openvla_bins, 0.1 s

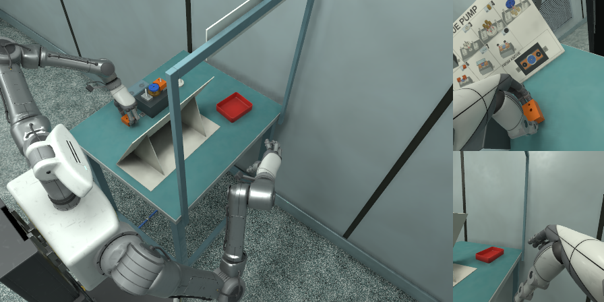R 114 18 1311, -24 -13 96, 64 -77 5, 104, tips 9 -10 133, 25 112 135, 7 113 135, -11 113 131. L -420 -139 1570, -5 60 80, -79 -51 34, 39, tips 14 -22 134, 25 -77 135, 7 -77 135, -11 -46 60. Base. Camera 1220, 5 -60 -80

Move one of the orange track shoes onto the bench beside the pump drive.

128 128 128 128 128 128 255 128 128 128 128 128 128 128 128 128 128 128 128 128 128 128 128 128 128 59 128 128 128 128 128 128 128 128 128 128 128 128 128 128 128
